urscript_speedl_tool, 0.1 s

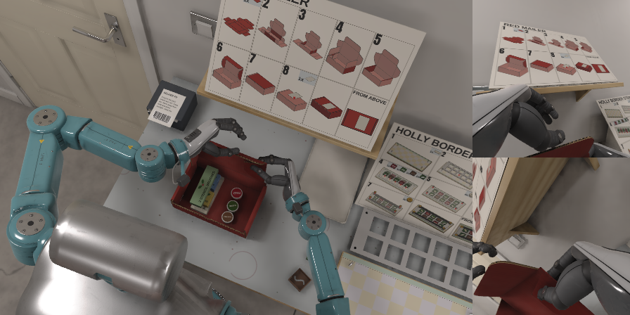R 61 1240 508, -92 -1 40, 40 2 92, 1, tips 15 27 124, 20 43 123, 5 44 124. L 5 1126 512, 82 58 1, -34 50 -79, 22, tips 15 -28 124, 21 -65 125, 4 -66 125. Base. Camera 2281, 0 92 39, 100 0 0

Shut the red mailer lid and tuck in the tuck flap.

speedl(in_tool([0.000, 0.000, 0.000, 0.00, 0.00, 0.00]), a=5) # right
rq_move(255) # right
set_thumb([0.000, 0.000, 0.000]) # right
set_index([0.000, 0.000, 0.000]) # right
set_middle([0.000, 0.000, 0.000]) # right
speedl(in_tool([-0.027, -0.001, 0.035, -0.18, 0.08, -0.19]), a=5) # left
rq_move(197) # left
set_thumb([0.000, 0.000, 0.000]) # left
set_index([0.000, 0.000, 0.000]) # left
set_middle([0.000, 0.000, 0.000]) # left
set_base([0.000, 0.000, 0.00])
